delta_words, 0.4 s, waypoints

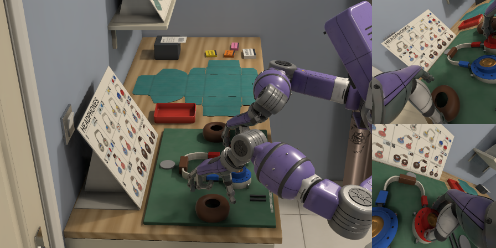R 135 931 1520, -2 100 -1, -77 -1 63, 48, tips 16 14 124, 24 77 125, 7 77 125, -11 44 55. L 48 908 1251, -3 100 1, 85 3 -52, 96, tips 15 12 123, 23 -104 125, 7 -106 125, -10 -41 66. Base. Camera 988, -1 48 87, 100 3 0

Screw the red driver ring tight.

R right 3 down 1 away 1 tipaway 0 open 7t500496500i500504500m500503500r500500500 L right 1 up 1t500501501i500498500m500500500r500500500 B500500500
